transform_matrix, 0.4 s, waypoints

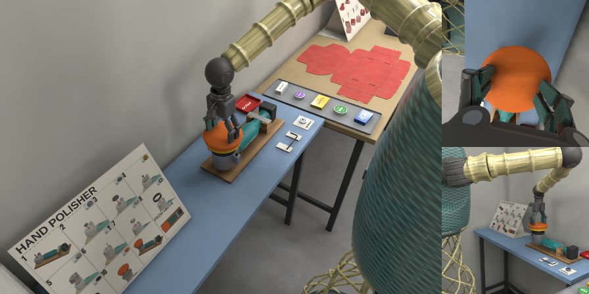R 673 -122 180, 0 0 -100, 100 -9 0, 86. Base. Camera 162 527 929, 44 -55 -71, -80 -59 -4
matrix: 0.088 0.996 0.000 0.673 0.996 -0.088 0.000 -0.122 0.000 0.000 -1.000 0.180; gripper: 0.086
base: 0.000 0.000 0.000

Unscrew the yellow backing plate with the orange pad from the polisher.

matrix: 0.088 0.996 0.001 0.673 0.996 -0.088 0.000 -0.123 0.000 0.001 -1.000 0.175; gripper: 0.075
